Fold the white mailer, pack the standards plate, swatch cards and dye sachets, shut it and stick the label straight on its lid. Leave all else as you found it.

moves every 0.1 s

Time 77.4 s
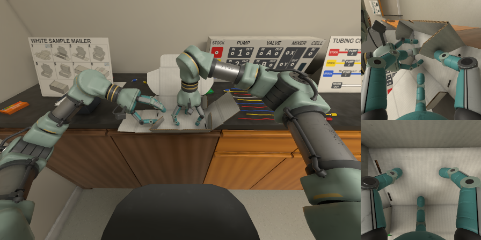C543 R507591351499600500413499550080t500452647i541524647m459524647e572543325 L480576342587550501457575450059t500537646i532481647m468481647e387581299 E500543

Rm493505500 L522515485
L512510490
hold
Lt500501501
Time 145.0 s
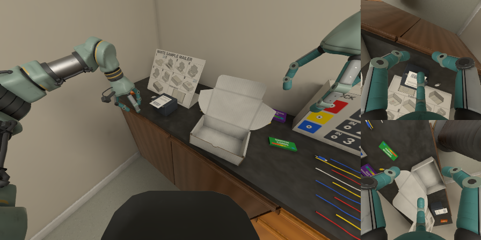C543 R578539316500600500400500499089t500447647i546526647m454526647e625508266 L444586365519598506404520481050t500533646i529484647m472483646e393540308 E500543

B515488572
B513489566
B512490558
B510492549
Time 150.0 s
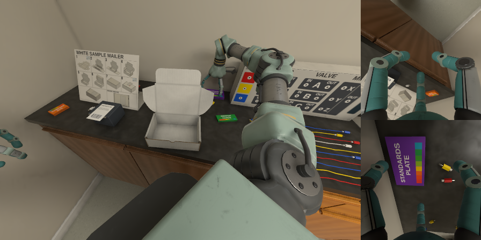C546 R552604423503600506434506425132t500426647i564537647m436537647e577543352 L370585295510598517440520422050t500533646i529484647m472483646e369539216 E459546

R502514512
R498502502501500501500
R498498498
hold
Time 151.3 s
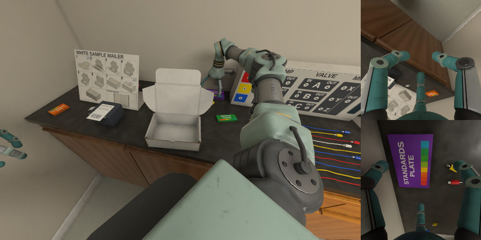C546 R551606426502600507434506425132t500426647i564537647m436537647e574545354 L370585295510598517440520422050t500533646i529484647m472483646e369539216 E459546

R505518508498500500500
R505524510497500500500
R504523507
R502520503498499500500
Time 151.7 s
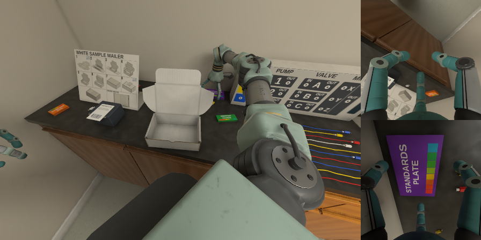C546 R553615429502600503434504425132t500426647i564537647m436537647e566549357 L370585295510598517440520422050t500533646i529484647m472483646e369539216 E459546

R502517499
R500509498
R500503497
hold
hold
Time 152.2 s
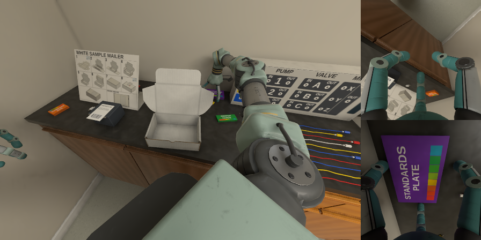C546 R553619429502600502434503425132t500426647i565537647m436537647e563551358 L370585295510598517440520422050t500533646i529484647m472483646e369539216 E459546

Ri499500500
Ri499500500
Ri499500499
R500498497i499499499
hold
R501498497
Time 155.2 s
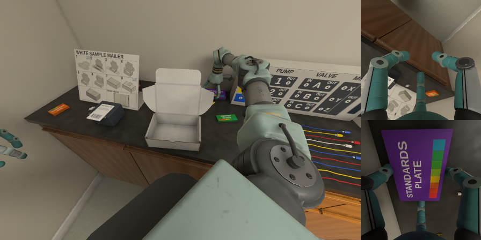C546 R553617428502600503435503424094t500437646i544527646m457526646e567549357 L370585295510598517440520422050t500533646i529484647m472483646e369539215 E459546

R492453474
R491448465503500500500
R491450463503500500500
R493465472
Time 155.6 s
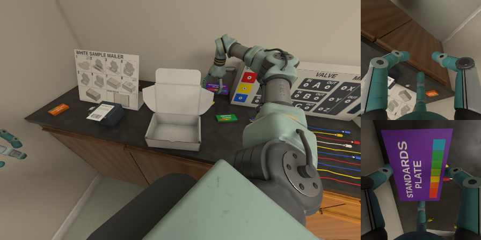C546 R550599418502600508434507425094t500437646i545527646m458526646e581543350 L370585295510598517440520422050t500533646i529484647m472483646e369539216 E459546

R497482485
hold
hold
R499498499
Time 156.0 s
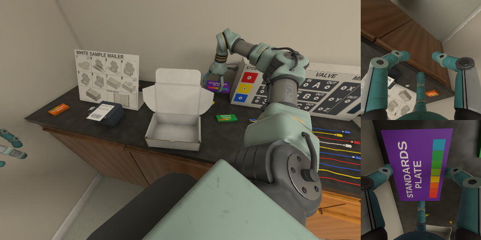C546 R549595415502600509434507425094t500437646i545527646m458526646e584542349 L370585295510598517440520422050t500533646i529484647m472483646e369539216 E459546

R499495495
R499480482501499502500
R499464467503499504500m518492497
R500453456505500507500
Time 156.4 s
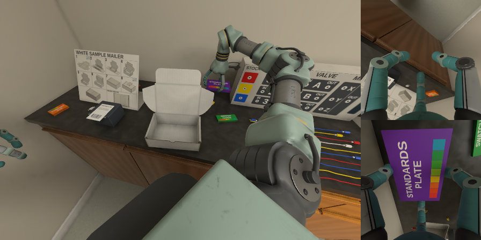C546 R549590411499600509434507425094t500437646i545527646m458526646e588542346 L370585295510598517440520422050t500533646i529484647m472483646e369539215 E459546

R501452450506500508500
R501454448505500509500
R500457446504499508500
R498461444503499507500
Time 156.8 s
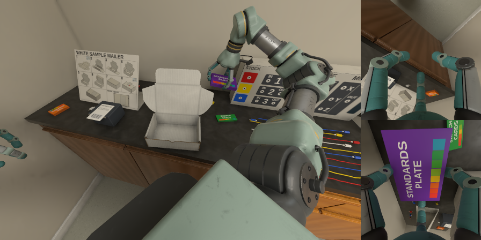C546 R549574394489598517434505425094t500437646i545527646m458527646e599547338 L370585295510598517440520422050t500533646i529484647m472483646e368539216 E459546

R496467442502499506500
R493473440501500505500
R489479439499499504500
R484487439497499501500i480487496m518492497
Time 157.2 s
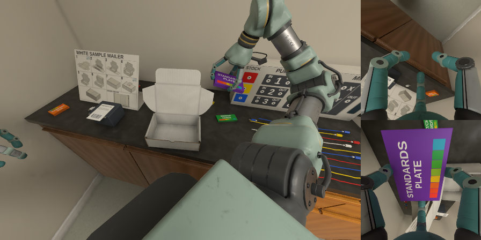C546 R547565374483597519434503425094t500437646i545528646m458527646e604551334 L370585295510598517440520422050t500533646i529484647m472483646e369539216 E459546

R478496439494498498500
R471507441492498496500
R466515444491497494500
R462521450491497494500
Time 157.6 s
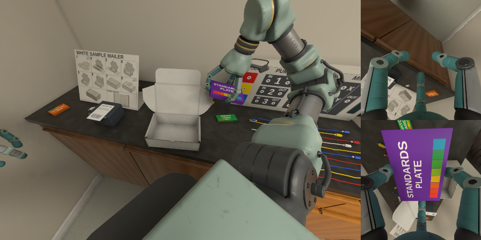C546 R538566353486598512435500424094t500438646i545528646m459527646e603549335 L370585295510598517440520422050t500533646i529484647m472483646e368539216 E459546

R459524456491497493500
R453525467492497494500e468469523
R447525478494497494500e457465528
R442525489496497495500e449465530
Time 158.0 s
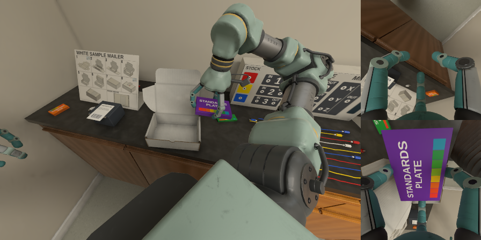C546 R523575341494600503438499422094t500438646i545528646m459527646e593539342 L370585295510598517440519422050t500533646i529484647m472483646e369539216 E459546

R439526495497497496500
R437525499498497497500
R440523500498497497500
R458516500499497498500
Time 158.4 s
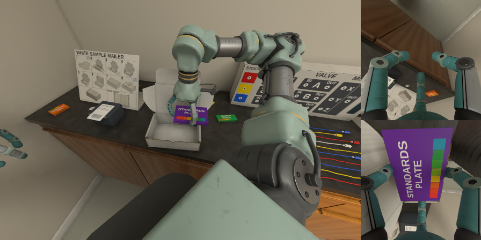C546 R502584340500600501441501419093t500438646i545528646m459527646e572530352 L370586295510598517440519422050t500533646i529484647m472483646e369539216 E459546

R479508499
Rt501516501i479487497m516492498
hold
hold
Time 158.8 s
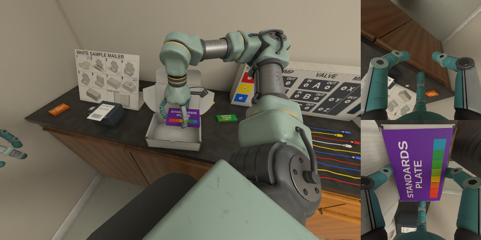C546 R497587340501600500442501418093t500438646i544529646m459527646e566530354 L371585295510598517440520422050t500533646i529484647m472483646e369539216 E459546

hold
hold
R499499500
R499499501
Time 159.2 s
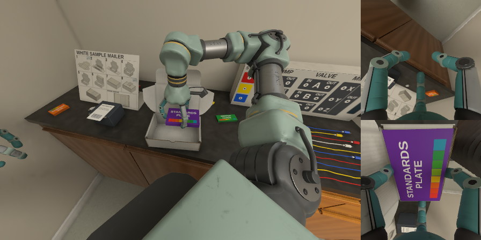C546 R497587340501600500442500418093t500438647i544529646m458527646e566530354 L370585295510598517440520422050t500533646i529484647m472483646e369539216 E459546

hold
hold
hold
hold
R487516500
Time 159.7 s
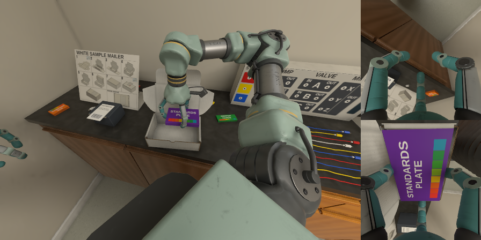C546 R496587340501600500442500418093t500438647i544529646m458527646e566530354 L370585295510598517440520422050t500533646i529484647m472483646e369539216 E459546

R475534501500501500500
R475550500
R485552500
R496550498
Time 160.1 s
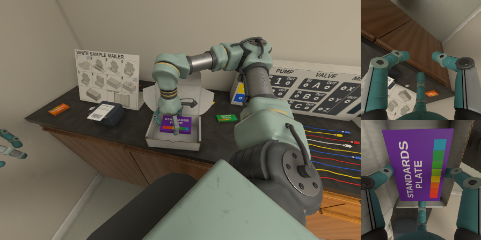C546 R489602341501600500442501419093t500438647i544529646m458527646e558536358 L370586295510598517440520422050t500533646i529484647m472483646e369539216 E459546

R501545498e494522505
R502536498
R502527499
R501515499
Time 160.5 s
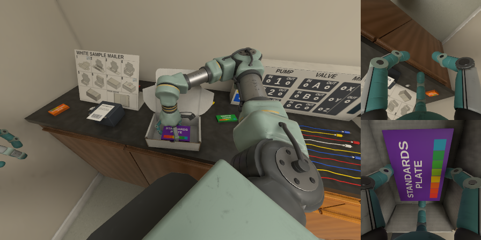C546 R489616341501600500442500419093t500438647i544529646m458527646e556543360 L370585295510598517440520422050t500533646i529484647m472483646e369539216 E459546

R500507500t501512500i485489498m513495498
Rt500504500i495496500m504498500
Rt500499500i501500500m499500500
Rt500498500i501501500m498501500
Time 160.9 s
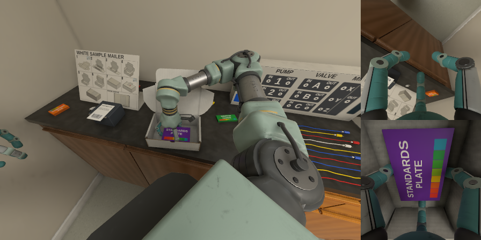C546 R489618341501600500442501419096t500437646i546530646m458528646e556544360 L370586295510598517440520422050t500533646i529484647m472483646e369539216 E459546

Rt500497500i502501500m497502500
Rt500496500i503502500m496502500
Rt500493500i511504500m485507500
Rt500497500i510503500m483507499
Rt500501500i507501500m484505499
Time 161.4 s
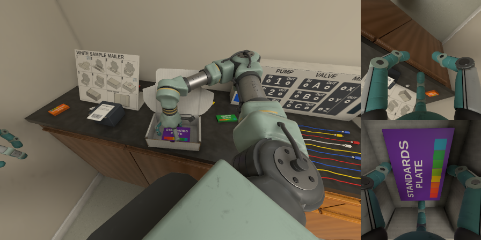C546 R489618341501600500442500419116t500431646i555533647m445534647e556544360 L370586295510598517440520422050t500533646i529484647m472483646e369539216 E459546

Rt500503500m495501499
Rt500503500m502498500
hold
hold
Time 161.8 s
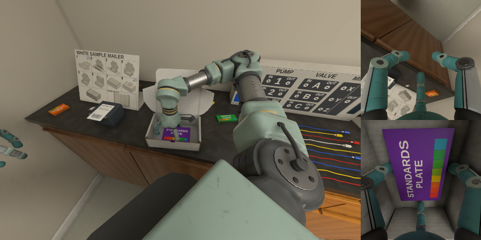C546 R489618341501600500442500419117t500434646i556533647m441534646e556544360 L370586295510598517440520422050t500533646i529484647m472483646e369539216 E459546

hold
hold
hold
R502498498
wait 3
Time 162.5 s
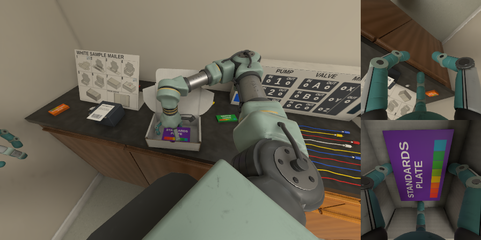C546 R489618341501600500442500419115t500435646i556533647m442533646e556544360 L370586295510598517440520422050t500533646i529484647m472483646e369539216 E459546

R500475499
R500451499i501500500
R501432498
R506433497t500503500i497498500m504498500
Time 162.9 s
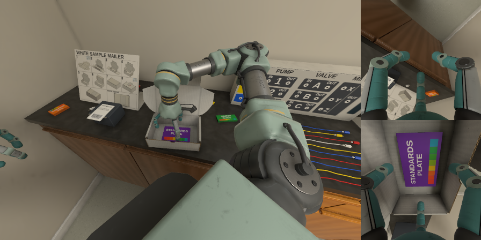C546 R489602341500600500442500419116t500435646i557533647m442533646e558538358 L370586295510598517440520422050t500533646i529484647m472483646e369539216 E459546

R522447497500498500500t500504501i494496501m507496501
R541464497500497500500t500514501i481489501m519489501
R559480497500497500500t500503500i496498500m504498500
R568488496500497500500t500504499i497499499m503498499
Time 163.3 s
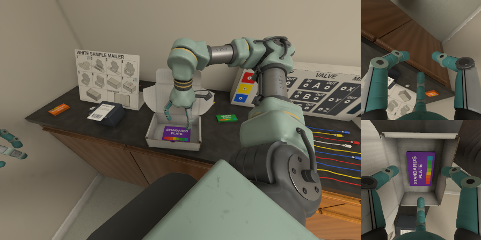C546 R504589340500600501444500417093t500443647i546526647m454527647e571533354 L370586295510598517440520422050t500533646i529484647m472483646e369539216 E459546

R571493495500496499500t500498500i496498499m505497500
R570495495500496499500t500510500i482490498m519489498
R568499499500496499500t500503500i499499500m501500500
R568502504500495499500t500503499i504502500m496503500
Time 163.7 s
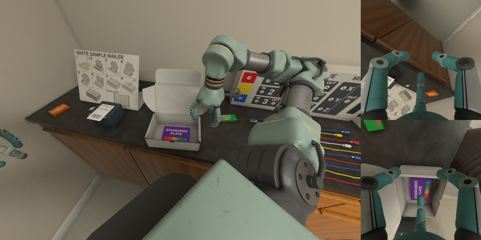C546 R528588340499600500448500415078t500448647i539522647m462522646e595544342 L370585295510598517440520422050t500533646i529484647m472483646e369539216 E459546

R567508510500494499500t500500499
R565511514500494499500i503502500m497502500
R563514519500495499500t500501500
R561514524500495499500e530515456
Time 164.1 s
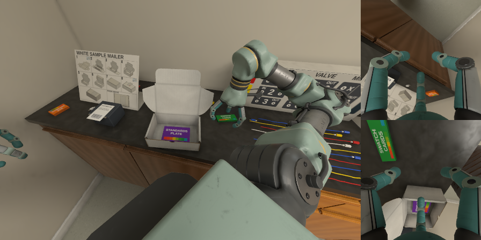C546 R551593345498600500454499411086t500449646i544526647m456526647e611561325 L370585295510598517440520422050t500533646i529484647m472483646e368539216 E459546

R553515534501496498500e523499466
R543516544501496498500e512486482
R529517554
R519516557
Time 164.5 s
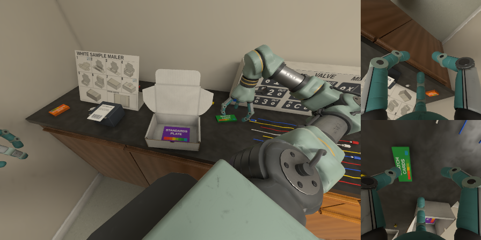C546 R565599361499600499458499409086t500449646i544526647m456526647e617560317 L370586295510598517440520422050t500533646i529484647m472483646e368540217 E459546

R510512542
R505505522
hold
R500498499
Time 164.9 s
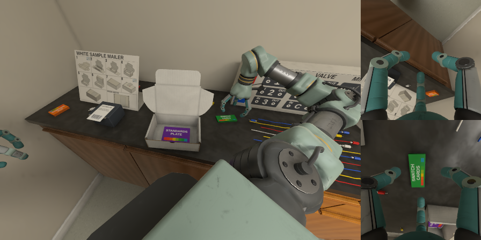C546 R567602369500600500458500409086t500449646i544526647m456526647e615558320 L370586295510598517440519422050t500533646i529484647m472483646e368540216 E459546

hold
R498501499t500501500i499499500m501499500
R488514501m500499500
R477527501
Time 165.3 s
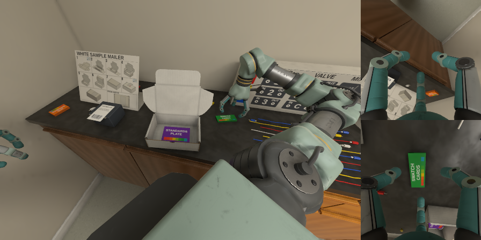C546 R564605370500600500458500409085t500449646i544525647m457525647e614558320 L370586295510598517440520422050t500533646i529484647m472483646e368540216 E459546

R472536501501499499500
R476535500
R484530499
R492524498
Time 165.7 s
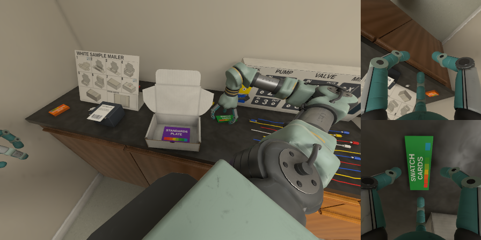C546 R557617370501600501459501409084t500450646i543525647m456525647e612558325 L370586295510598517440520422050t500533646i529484647m472483646e369540216 E459546

R497514498
hold
hold
Rm500501500
Ri500501500
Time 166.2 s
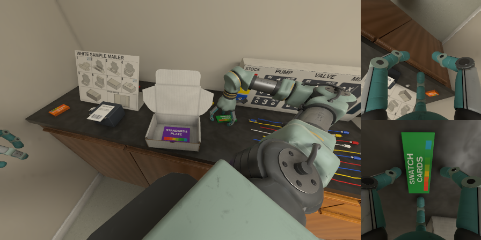C546 R556620370501600501459501409084t500450646i544525647m457524646e611558325 L370586295510598517440520422050t500533646i529484647m472483646e368540216 E459546

R500500499500500500500t500504500i496498500m504499500
Rt500512500i489494500m511494500
Rt500512500
Rt500512500i489494500m510494500
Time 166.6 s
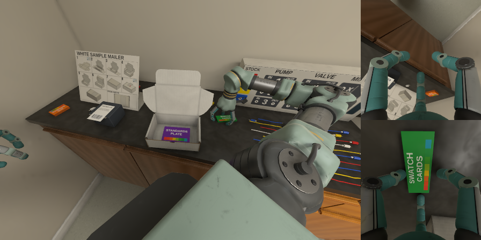C546 R556620370501600500459501409065t500461646i536520647m465520646e611558326 L370586295510598517440520422050t500533646i529484647m472483646e369540217 E459546

Rt500512500i489494500m510494500
Rt500512500i489494500m510494500
Rt500512500i489494500m510494500
Rt500501500i498499500m504498500
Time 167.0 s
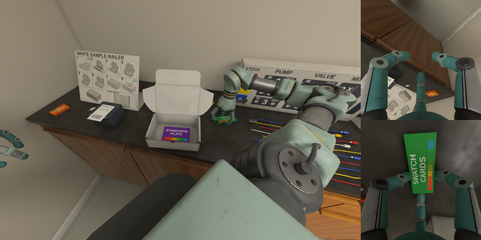C546 R556619370501600500459501409049t500470648i531518648m472516647e611558326 L370586295510598517440520422050t500533646i529484647m472483646e368540217 E459546

R501500499t500505497i492495497m506497497
Rt500510495i485491494m512493494
Rt500514494i481489492m516491493
Ri482489493m515492494
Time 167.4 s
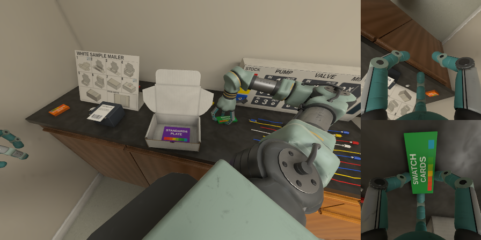C546 R556620370501600500459501409047t500471646i530518646m473515646e611558326 L370586295510598517440520422050t500533646i529484647m472483646e368540216 E459546

Rt500513496i483489494m514492495
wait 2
R503489498
R506478496e502503497
R511467492
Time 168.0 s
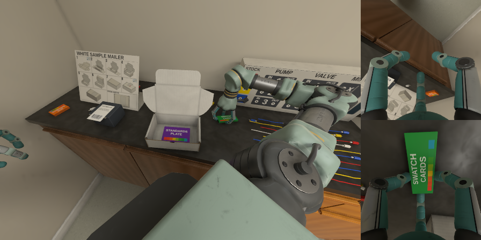C546 R557617370501600500459501409047t500471646i530518646m473515646e612558324 L370586295510598517440520422050t500533646i529484647m472483646e369540216 E459546

R515462487
R518459485
R518461485i484488494m515493495
R513473490
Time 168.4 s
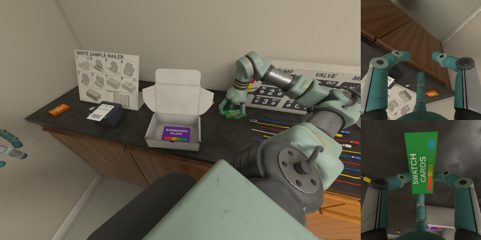C546 R563603366500600501459501409047t500471646i530518646m473515646e615558320 L370585295510598517440520422050t500533646i529484647m472483646e368539216 E459546

hold
R501496498
hold
hold
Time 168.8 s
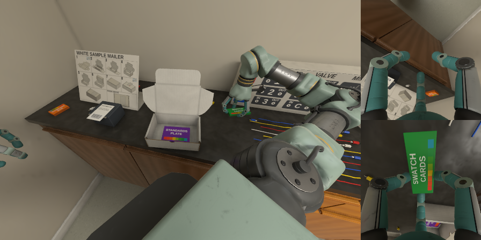C546 R564600365501600501459501409047t500471646i530517646m474515646e616557319 L370586295510598517440520422050t500533646i529484647m472483646e368539216 E459546

hold
hold
hold
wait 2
R494491477
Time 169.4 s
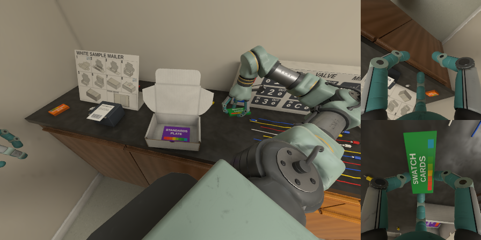C546 R564600364501600501459501409047t500471646i530517646m474515646e616557319 L370586295510598517440520422050t500533646i529484647m472483646e368539216 E459546

R487484456500501500500e505505492
R475480445500502500500
R463481451500503500500i483487493m513493495
R450483465499504500500
